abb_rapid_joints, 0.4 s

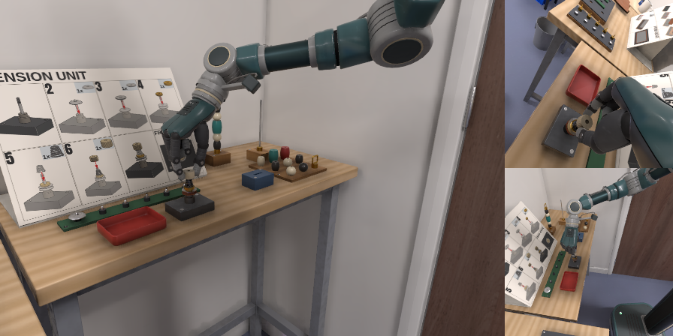R joints 26 46 -41 82 86 -62 -67, 488 -196 934, -1 0 -100, 22 97 0, 8, tips 15 30 124, 16 62 126, 7 45 62, -10 42 56, -22 42 51. Torso joints 915. Base. Camera 26 254 1154, 54 -78 -31, -82 -57 2
MoveAbsJ [25.9,45.6,-41.1,82.3,86.1,-61.8,-67.3], vmax, fine, tool0;
g_MoveTo 8.2;
Set_thumb [15.4,30.5,124.4];
Set_index [16.3,62.3,125.9];
Set_middle [6.7,45.0,62.4];
Set_ring [-10.0,42.1,56.1];
Set_little [-21.8,42.0,51.1];
Set_torso [914.9];
Set_base [0.0,0.0,0.0];

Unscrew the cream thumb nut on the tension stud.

MoveAbsJ [38.2,37.8,-48.1,66.6,89.7,-85.4,-102.2], vmax, fine, tool0;
g_MoveTo 0.0;
Set_thumb [16.2,41.8,121.4];
Set_index [17.8,50.2,122.3];
Set_middle [6.6,45.0,62.3];
Set_ring [-10.5,41.7,56.6];
Set_little [-21.4,42.0,51.3];
Set_base [-0.1,0.0,0.0];
